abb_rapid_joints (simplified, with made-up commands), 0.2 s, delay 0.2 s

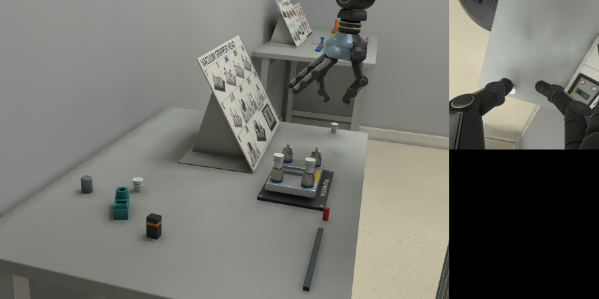R joints 45 70 -3 129 -16 -21 -58, 324 -270 136, 5 3 -100, 89 45 6, 36, tips 0 -31 176, 30 124 157, 0 29 178, -30 125 157. Torso joints 909. Base. Camera 49 1141 488, 37 -86 -35, -91 -41 5
MoveAbsJ [45.0,69.7,-2.6,129.3,-16.1,-20.6,-57.7], v10, fine, tool0;
g_MoveTo 36.3;
Set_thumb [0.0,-30.9,175.7];
Set_index [30.3,124.4,157.2];
Set_middle [0.0,28.8,178.1];
Set_ring [-30.3,124.9,156.8];
Set_torso [909.3];
Set_base [0.0,0.0,0.0];

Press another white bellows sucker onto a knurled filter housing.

MoveAbsJ [51.6,72.4,-1.8,119.8,-21.6,-13.7,-57.9], v200, fine, tool0;
g_MoveTo 36.8;
Set_thumb [0.0,-31.0,175.7];
Set_index [30.3,124.3,157.3];
Set_middle [0.0,28.7,178.2];
Set_ring [-30.3,124.8,156.9];
